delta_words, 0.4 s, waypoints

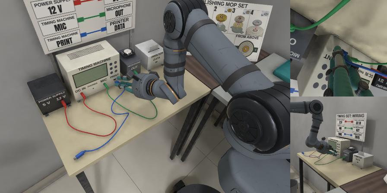R -70 583 597, -66 47 58, 15 84 -52, 20. Camera 633, 5 75 66, 100 -7 0

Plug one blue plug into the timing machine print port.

R left 3 up 1 away 1 tipaway 2 cw 2 tipright 4 close 20
